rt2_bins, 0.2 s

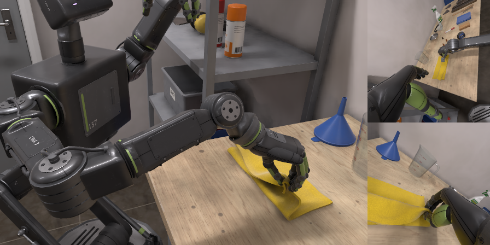R 629 -62 67, 23 6 -97, 87 43 23, 3, tips 16 39 123, 21 58 125, 4 56 125, -13 52 122, -28 54 109. L 292 47 353, 0 0 -100, -100 0 0, 96, tips 15 12 123, 21 -106 124, 4 -106 125, -13 -107 122, -28 -104 102. Camera 672 -642 520, -38 78 -50, 90 44 1

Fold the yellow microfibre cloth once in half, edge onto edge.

0 146 136 117 128 116 143 255 128 128 128 128 128 128 128 128 128 128 128 128 128 128 128 128 128 128 128 128 128 0 128 128 128 128 128 128 128 128 128 128 128 128 128 128 128
